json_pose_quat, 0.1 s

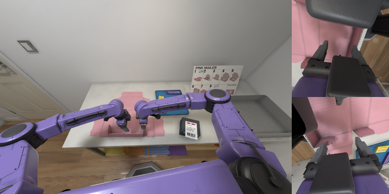R 431 -48 91, 15 -2 -99, 97 -17 16, 93. L 421 65 94, -2 -17 -99, -99 17 -1, 77. Base. Head -9 50. Camera 124 -13 726, 63 -10 -77, -16 -99 0
{"right": {"position": [0.431, -0.048, 0.091], "rotation": [0.058, 0.761, 0.643, 0.052], "gripper": 0.093}, "left": {"position": [0.421, 0.065, 0.094], "rotation": [0.062, 0.641, -0.763, 0.058], "gripper": 0.077}, "base": [0.000, 0.000, 0.000], "head": [-0.163, 0.881]}

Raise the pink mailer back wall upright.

{"right": {"position": [0.431, -0.048, 0.085], "rotation": [0.064, 0.761, 0.643, 0.055], "gripper": 0.094}, "left": {"position": [0.368, 0.065, 0.089], "rotation": [0.117, 0.636, -0.756, 0.100], "gripper": 0.045}}
